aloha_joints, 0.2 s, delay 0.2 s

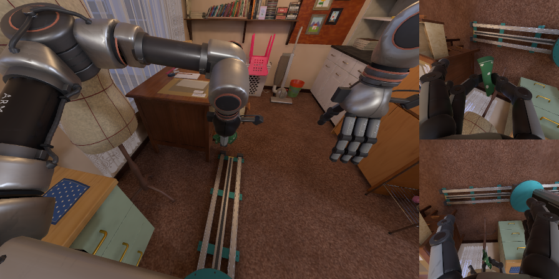R joints 108 51 -83 101 -75 108 53, 477 -261 456, 0 0 -100, -100 0 0, 126, tips 0 -75 145, 23 74 146, 0 74 147, -23 74 147. L joints 118 19 -101 106 -90 80 -93, 504 30 387, 42 0 -91, -91 0 -42, 1, tips 0 10 144, 23 -78 145, 0 -9 146, -23 -78 145. Torso joints 557. Base. Camera 132 16 713, 72 13 -68, 18 -98 0
[2.056, 0.336, -1.762, 1.853, -1.577, 1.395, -1.628, 0.01, 0.000, 0.010, 0.144, 0.023, -0.078, 0.145, 0.000, -0.009, 0.146, -0.023, -0.078, 0.145, 1.877, 0.889, -1.441, 1.755, -1.304, 1.889, 0.926, 1.00, 0.000, -0.075, 0.145, 0.023, 0.074, 0.146, 0.000, 0.074, 0.147, -0.023, 0.074, 0.147, 0.557, 0.000, 0.000, 0.000]

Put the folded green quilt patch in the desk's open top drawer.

[2.057, 0.337, -1.761, 1.857, -1.578, 1.394, -1.626, 0.00, 0.000, 0.001, 0.140, 0.023, -0.078, 0.145, 0.000, 0.007, 0.138, -0.023, -0.077, 0.145, 1.878, 0.889, -1.441, 1.756, -1.304, 1.890, 0.927, 1.00, 0.000, -0.076, 0.145, 0.023, 0.074, 0.146, 0.000, 0.074, 0.146, -0.023, 0.074, 0.147, 0.557, 0.016, -0.001, -0.048]
